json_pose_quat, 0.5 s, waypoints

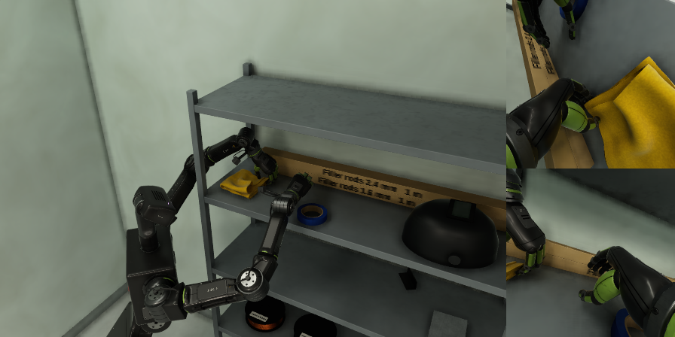R 613 80 440, 30 70 -64, 62 37 69, 50, tips 15 14 124, 21 80 125, 4 79 125, -13 80 121, -27 82 109. L 519 240 404, 4 44 -90, -72 63 28, 29, tips 15 -24 125, 21 -69 125, 4 -68 126, -12 -69 121, -27 -70 109. Camera 119 -1385 1371, 19 86 -48, 97 -23 -4
{"right": {"position": [0.613, 0.080, 0.440], "rotation": [0.006, -0.372, -0.827, -0.422], "gripper": 0.050, "thumb": [0.015, 0.014, 0.124], "index": [0.021, 0.080, 0.125], "middle": [0.004, 0.079, 0.125], "ring": [-0.013, 0.080, 0.121], "little": [-0.027, 0.082, 0.109]}, "left": {"position": [0.519, 0.240, 0.404], "rotation": [0.106, -0.381, 0.897, 0.200], "gripper": 0.029, "thumb": [0.015, -0.024, 0.125], "index": [0.021, -0.069, 0.125], "middle": [0.004, -0.068, 0.126], "ring": [-0.012, -0.069, 0.121], "little": [-0.027, -0.070, 0.109]}}

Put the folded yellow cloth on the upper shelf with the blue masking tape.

{"right": {"gripper": 0.051, "middle": [0.004, 0.080, 0.125]}, "left": {"position": [0.518, 0.240, 0.415], "gripper": 0.010, "thumb": [0.015, -0.035, 0.125], "index": [0.021, -0.059, 0.126], "middle": [0.004, -0.058, 0.126], "ring": [-0.012, -0.059, 0.122], "little": [-0.028, -0.061, 0.109]}}
